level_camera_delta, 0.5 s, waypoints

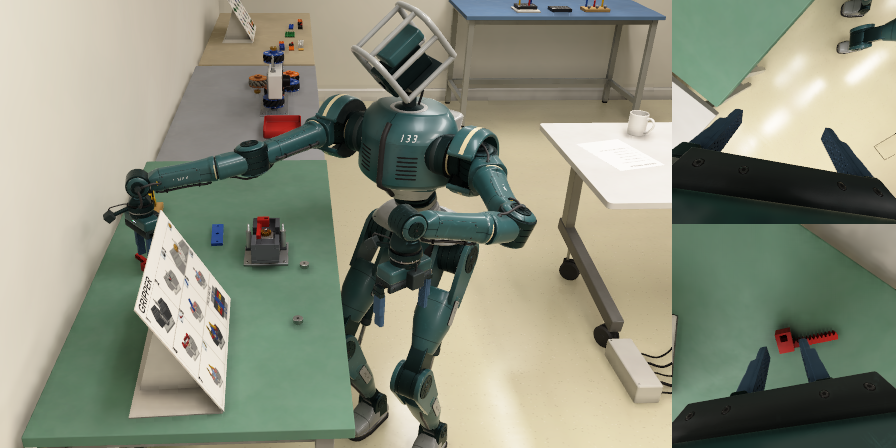R -500 993 1708, 0 100 0, -68 0 73, 42. L 148 872 1274, 0 100 0, 80 0 60, 110. Base. Camera 1046, 1 46 89, 100 -1 0

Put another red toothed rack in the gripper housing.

R499525503500500500500 L500500500 B500500500
